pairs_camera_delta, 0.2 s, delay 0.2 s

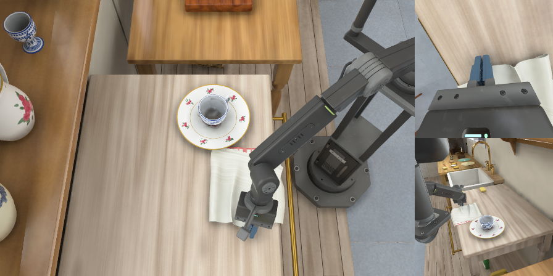R 113 240 1004, -11 78 61, -96 -24 13, 2. Camera 1039, -2 -40 -92

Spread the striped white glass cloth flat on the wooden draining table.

position x=+3 y=+1 z=+1 rotation rx=+0.0 ry=+0.0 rz=+0.2 grip=+4
